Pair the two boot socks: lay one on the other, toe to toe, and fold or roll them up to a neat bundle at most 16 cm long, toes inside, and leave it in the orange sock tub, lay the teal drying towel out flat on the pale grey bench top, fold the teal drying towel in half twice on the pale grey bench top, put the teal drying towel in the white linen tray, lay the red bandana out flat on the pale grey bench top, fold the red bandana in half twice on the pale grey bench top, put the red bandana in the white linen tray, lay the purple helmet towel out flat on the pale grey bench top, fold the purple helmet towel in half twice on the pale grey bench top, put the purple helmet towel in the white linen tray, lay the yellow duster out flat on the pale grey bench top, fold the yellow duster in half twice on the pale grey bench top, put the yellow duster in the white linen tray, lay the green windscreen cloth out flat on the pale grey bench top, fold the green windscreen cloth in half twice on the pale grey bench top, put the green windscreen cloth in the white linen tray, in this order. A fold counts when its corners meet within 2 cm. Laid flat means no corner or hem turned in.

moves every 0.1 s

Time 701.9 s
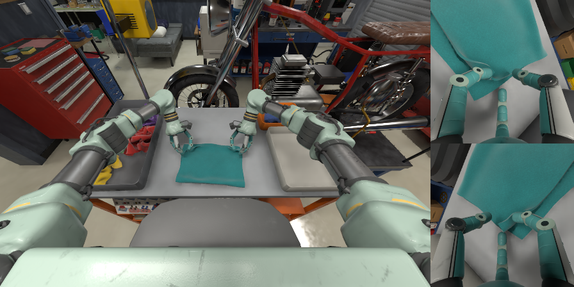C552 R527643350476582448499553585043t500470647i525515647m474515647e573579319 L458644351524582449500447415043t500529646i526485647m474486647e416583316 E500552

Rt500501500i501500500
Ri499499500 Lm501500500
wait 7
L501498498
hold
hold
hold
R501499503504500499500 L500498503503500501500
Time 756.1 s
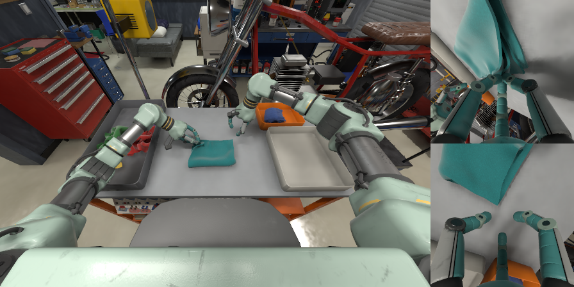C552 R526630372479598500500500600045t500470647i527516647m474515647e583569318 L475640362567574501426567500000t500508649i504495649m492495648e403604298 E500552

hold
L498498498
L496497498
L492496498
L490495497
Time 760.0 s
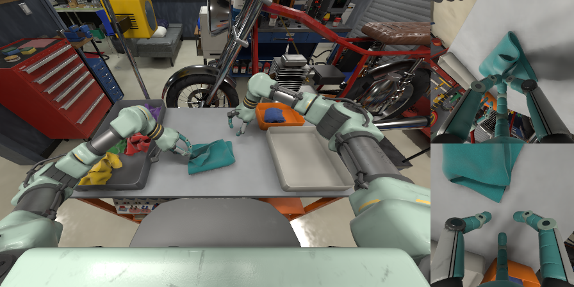C552 R526630372479598500500500600045t500470647i527516647m474515647e583569318 L469628337559581500419559500000t500508649i504495649m492495648e385597289 E500552

L501500506
L501502511e510505506
L502503515
L502505517
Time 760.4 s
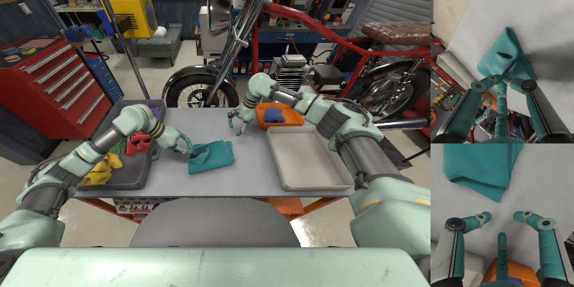C552 R526630372479598500500500600045t500470647i527516647m474515647e583569318 L470629340559581500419559501000t500508649i504495649m492495648e387597290 E500552

L502505518
L501506518
L501507518
L502508517
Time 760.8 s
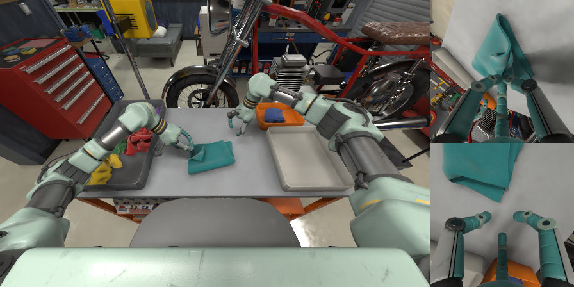C552 R526630372479598500500500600045t500470647i527516647m474515647e583569318 L470631346559581500419559500000t500508649i504495649m492495648e390598293 E500552

L502508517
L502509517
L502509516
L501510515
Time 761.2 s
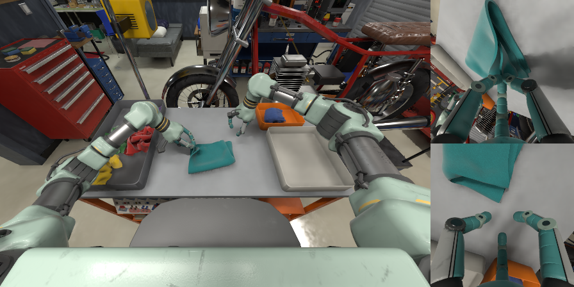C552 R526630372479598500500500600045t500470647i527516647m474515647e583569318 L470634352559581500419559500000t500508649i504495649m492495648e394599296 E500552

L501511515
L500512515
L500512515501499500500
L500512515
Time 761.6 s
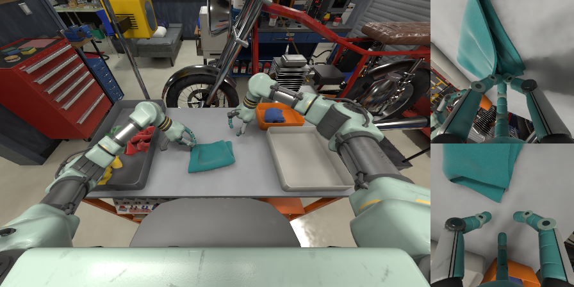C552 R526630372479598500500500600045t500470647i527516647m474515647e583569318 L471638357559581500419559500000t500508649i504495649m492495648e398601297 E500552

L499512514
L499511511500500500500
L499508508
hold
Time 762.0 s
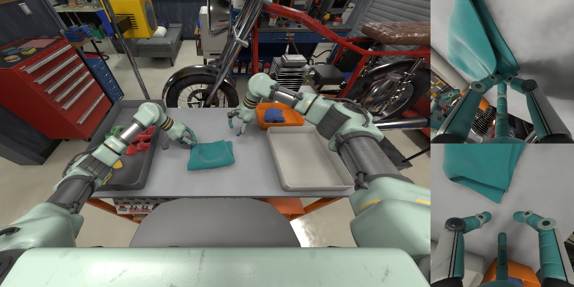C552 R526630372479598500500500600045t500470647i527516647m474515647e583569318 L470642361559581500419559500000t500508649i504495649m492495648e401602299 E500552

hold
hold
hold
R499499497501496500500t500499500
R497500496501492500500
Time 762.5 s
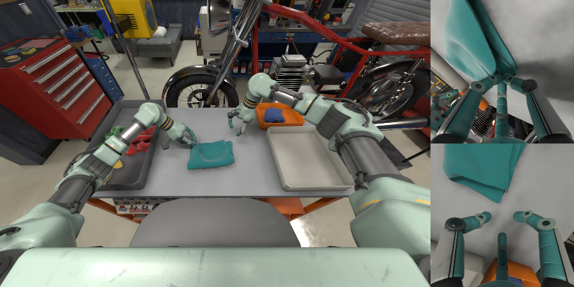C552 R526630372479598500499499600045t500470647i527516647m474515647e583569318 L470643362559581500419559500000t500508649i504495649m493495648e401602299 E500552

R495501494502486499500
R494502493503482499500 L500499499
R493502493504479499500
R493503493504477499500
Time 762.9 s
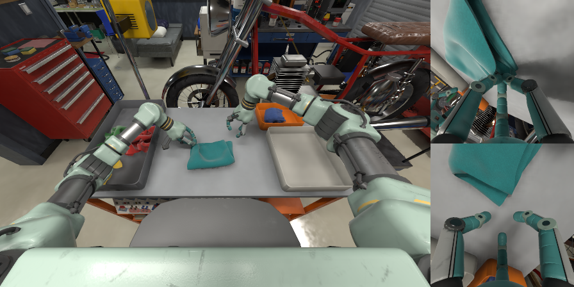C552 R524631371480598500481497598046t500469647i527516647m474515647e582570318 L470643362559581500419559500000t500508649i504495649m493495648e401602299 E500552

R492503493504477499500
R492503492504477498500
R491503492505477498500
R491503492505477498500
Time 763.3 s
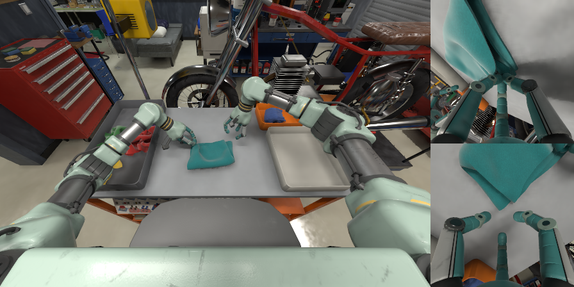C552 R521633369482598499456493590046t500469647i527516647m474515647e581572318 L470643362559581500419559500000t500508649i504495649m493495648e401602299 E500552

R491503492504477499500
R491503493504478499500
R492503494504478499500
R492503494504478498500
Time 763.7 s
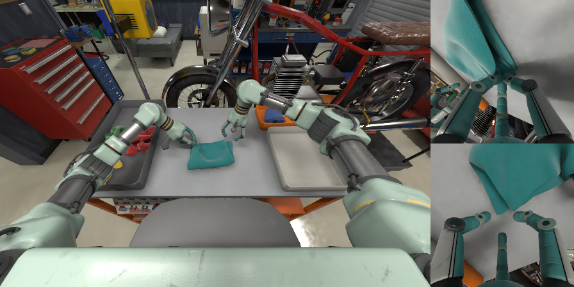C552 R519634367484599500435490575046t500469647i527516647m474515647e579574319 L470643362559581500419559500000t500508649i504495649m493495648e401602299 E500552

R492503493504477498500
R492503492504477498500
R491503493503477498500
R491502493503477498500
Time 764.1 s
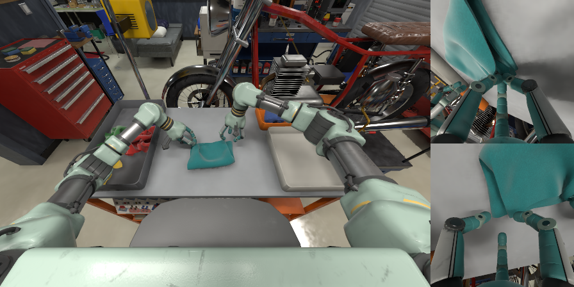C552 R516636365486599500418489556046t500469647i527516647m474515647e577575319 L470643362559581500419559500000t500508649i504495649m493495648e402602299 E500552

R491502493502477498500
R491501493502477498500
R490501493502478498500
R490502493502478498500
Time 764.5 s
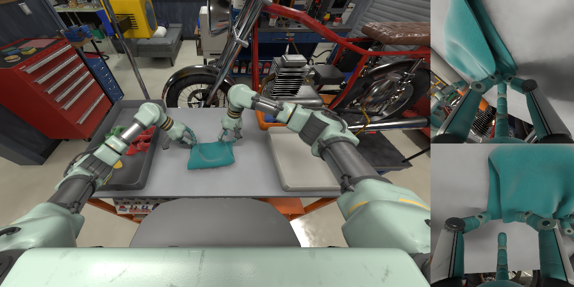C552 R513637363489599499406490532046t500469647i527516647m474515647e574577319 L470643362559581500419559500000t500508649i504495649m493495648e402602299 E500552

R491503493502478497500
R491504493502477497500
R492505494502477497500
R493506495502477498500
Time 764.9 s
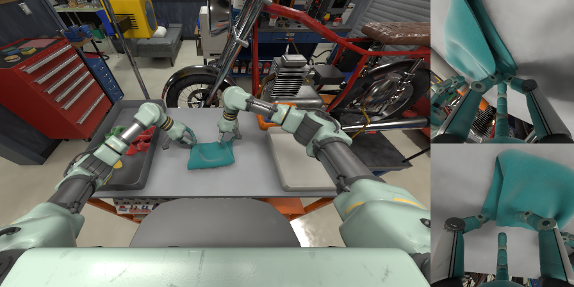C552 R510638362492600498401492511046t500469647i527516647m474515647e570578320 L470643362559581500419559500000t500508649i504495649m492495648e402602299 E500552

R494510495502480498500
R495514496502484499500
R497516496501490499500
R498515498
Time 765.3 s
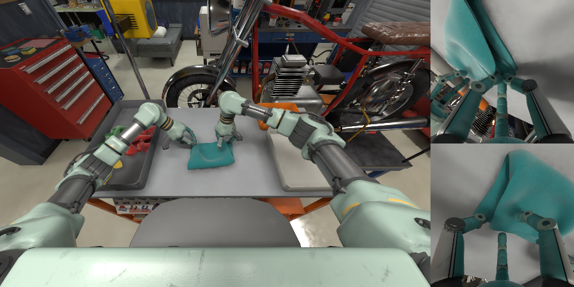C552 R508642361494600499401494489046t500469647i527516647m474515647e568581319 L470643362559581500419559500000t500508649i504495649m493495648e402602299 E500552

R499510498
hold
hold
hold
hold
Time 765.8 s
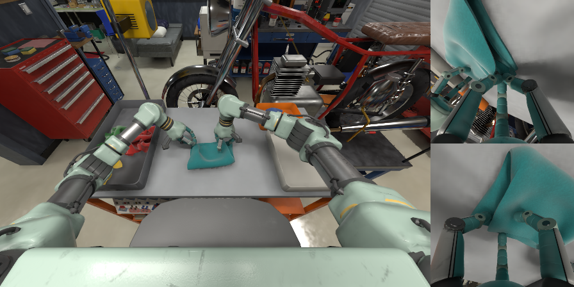C552 R508645361494600499401494486046t500469647i527515646m474515647e567583319 L470643362559581500419559500000t500508649i504495649m492495648e402602299 E500552

hold
R501499499
R501500500
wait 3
Rt500504500i497498500m504498500
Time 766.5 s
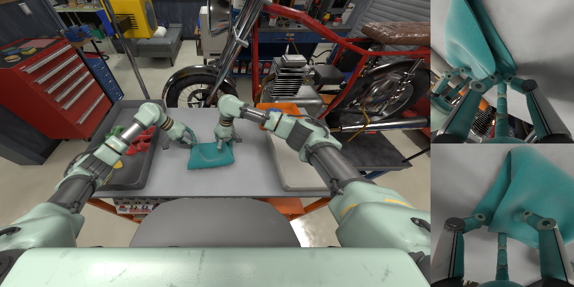C552 R508646361494600499401494486046t500469647i527515646m474515647e567583319 L470643362559581500419559500000t500508649i504495649m492495648e402602299 E500552

Rt500505500i496498500m505497500
Rt500505500
Rt500505500i496498500m505497500
Rt500505500i496497500m505497500
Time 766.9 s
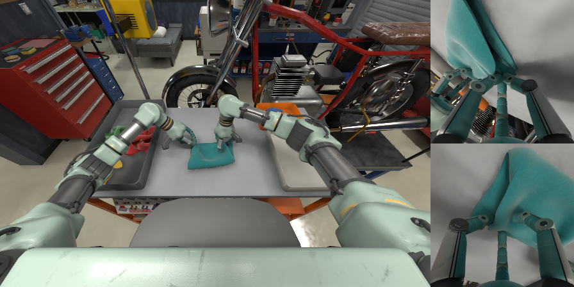C552 R508646361494600499401494486035t500475647i523513647m479513647e567583319 L470643362559581500419559500000t500508649i504495649m492495648e402602299 E500552

Rt500505500i495497500m505497500
Rt500505500i495497500m506497499
Rt500505500i495497500m506496499
Rt500505500i494497499m506497499
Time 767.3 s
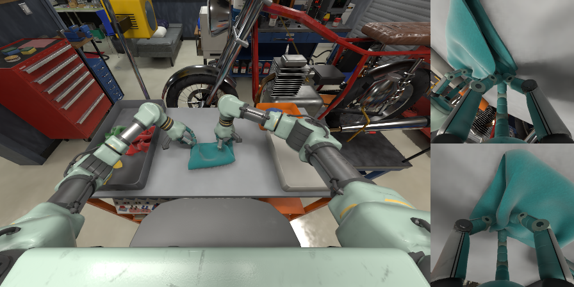C552 R508646361494600499401494486025t500481647i520511647m484510647e567583319 L470643362559581500419559500000t500508649i504495649m492495648e402602299 E500552

Rt500505500i494497499m505497500
Rt500505500i494497499m505497500
Rt500506499i494497499m505497499
Rt500506499i494497499m506496499
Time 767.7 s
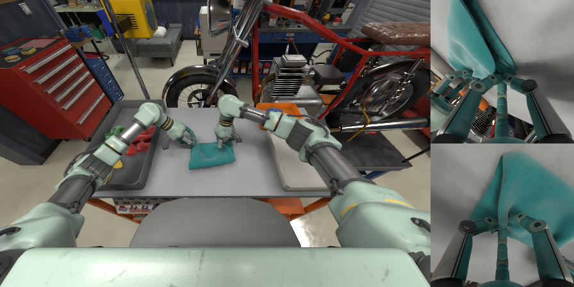C552 R508646361494600499401494486018t500485647i517510648m487508648e567583319 L470643362559581500419559500000t500508649i504495649m492495648e402602299 E500552

Rt500507499i498499499m506496499
Rm506496499
Rt500503499i495497498m504497498
Rt500509495i486492494m511492493
R501498498t500515492i479487489m518488488
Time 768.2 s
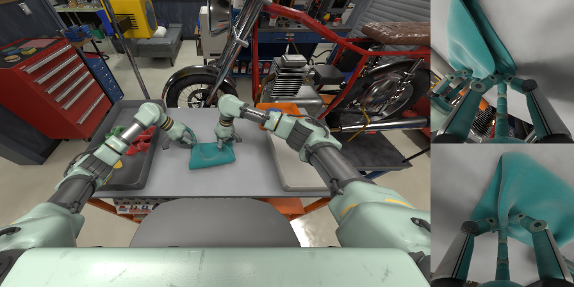C552 R508645361494600499401494486015t500487647i517510648m490508648e567583319 L470643362559581500419559500000t500508649i504495649m492495648e402602299 E500552

R502495498t500518490i475485485m522486484
R503491498
R504488498m521486485
R504488499
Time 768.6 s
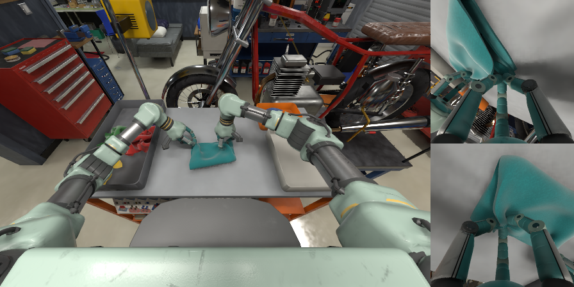C552 R508644361494600499401494486011t500488647i515509647m491507647e568582319 L470643362559581500419559500000t500508649i504495649m492495648e402602299 E500552

R503491499
hold
hold
hold
R502496498 L501496497
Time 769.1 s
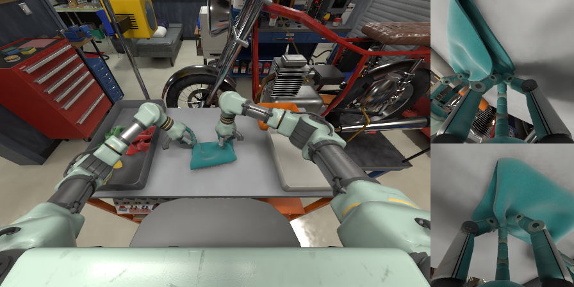C552 R509642361494600499401494486011t500488647i515509647m491507647e568581319 L470643362559581500419559500000t500508649i504495649m492495648e402602299 E500552

R504493496 L501493495
R506489494 L502490492
R509487493 L502487490
R512488494500501502500 L501487489
